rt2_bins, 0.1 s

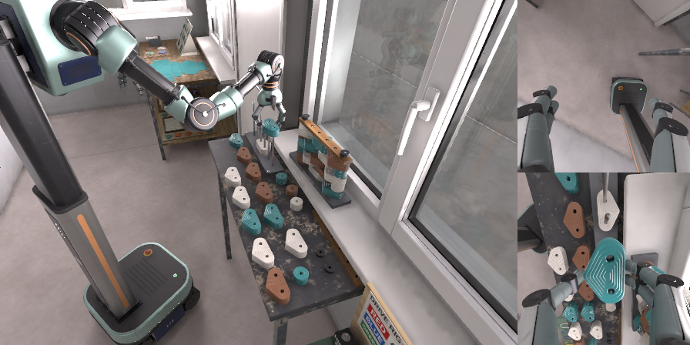R 526 -435 200, 0 0 -100, 83 -56 0, 52, tips 0 -35 145, 12 34 147, -12 34 146. L 424 326 176, 0 0 -100, 0 -100 0, 126, tips 0 75 145, 12 -74 147, -12 -74 147. Base. Camera -296 -1039 782, 61 49 -62, 62 -78 0

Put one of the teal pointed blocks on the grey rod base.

0 128 128 126 128 128 128 179 128 128 128 128 128 128 128 128 128 128 128 128 128 128 128 0 128 128 128 128 128 128 128 128 128 128 128 128
